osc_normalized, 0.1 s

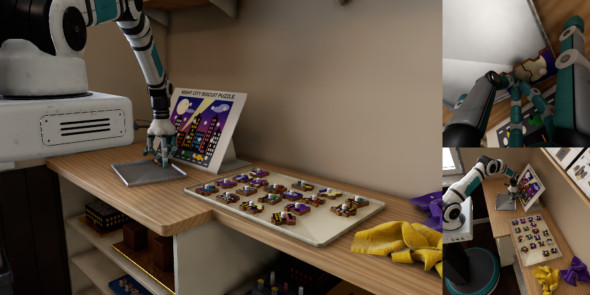R 532 476 30, 0 -1 -100, 99 -11 0, 7, tips 0 -11 146, 99 -32 141, 7 10 146, -7 9 146, -92 -30 144. Base. Camera -81 -649 371, 60 77 -23, 79 -62 0

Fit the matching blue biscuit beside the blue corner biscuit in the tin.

[0.000, 0.000, -0.011, 0.000, 0.000, 0.000, 1.00, 0.000, -0.025, 0.018, 0.000, 0.000, 0.000, 0.012, 0.018, 0.013, -0.012, 0.024, 0.013, 0.000, 0.000, 0.000, 0.000, 0.000, 0.000]
